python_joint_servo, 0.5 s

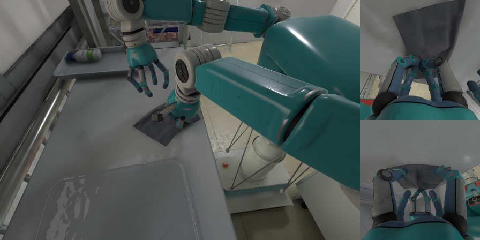R joints 112 11 -63 20 104 -105 -133, 565 -6 1001, -16 24 -96, -97 14 20, 64, tips 0 -39 123, 38 0 123, 0 38 123, -38 0 123. L joints 117 53 -95 99 -67 62 57, 496 87 950, 17 -25 -95, 97 -13 20, 1, tips 0 7 120, 9 0 121, 0 -8 121, -4 0 119. Torso joints 312. Camera 523 410 1328, -6 -64 -77, -99 12 -2
right.servo_j([1.950, 0.196, -1.095, 0.342, 1.823, -1.841, -2.326])
right.gripper.move(0.064)
right.move_thumb(0.000, -0.039, 0.123)
right.move_index(0.038, 0.000, 0.123)
right.move_middle(0.000, 0.038, 0.123)
right.move_ring(-0.038, 0.000, 0.123)
left.servo_j([2.043, 0.918, -1.653, 1.732, -1.167, 1.088, 1.001])
left.gripper.move(0.001)
left.move_thumb(0.000, 0.007, 0.120)
left.move_index(0.009, 0.000, 0.121)
left.move_middle(0.000, -0.008, 0.121)
left.move_ring(-0.004, 0.000, 0.119)
torso.move(0.312)

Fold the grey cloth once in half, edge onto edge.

right.servo_j([1.870, 0.224, -1.065, 0.552, 1.831, -1.775, -2.207])
right.move_middle(0.000, 0.039, 0.123)
left.servo_j([2.000, 1.016, -1.650, 1.869, -1.278, 0.904, 1.067])
left.gripper.move(0.000)
left.move_thumb(0.000, -0.001, 0.115)
left.move_index(-0.008, 0.000, 0.110)
left.move_middle(0.000, 0.009, 0.109)
left.move_ring(0.010, 0.000, 0.110)
